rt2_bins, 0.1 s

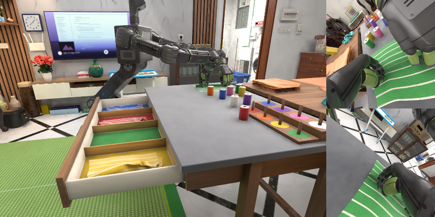R 500 -26 754, -1 1 -100, -44 90 1, 0, tips 16 44 121, 21 59 125, 4 58 125, -12 54 121, -28 57 109. L 639 25 754, 0 -1 -100, -44 90 -1, 2, tips 16 -42 122, 21 -58 124, 5 -59 124, -12 -57 122, -27 -58 109. Base. Camera 565 -1309 1041, -25 91 -33, 97 25 -2

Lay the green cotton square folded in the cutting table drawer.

0 128 128 128 128 128 128 255 128 128 128 128 128 128 128 128 128 128 128 128 128 128 128 128 128 129 128 128 128 255 128 128 128 128 128 128 128 128 128 128 128 128 128 128 128 128 128 128
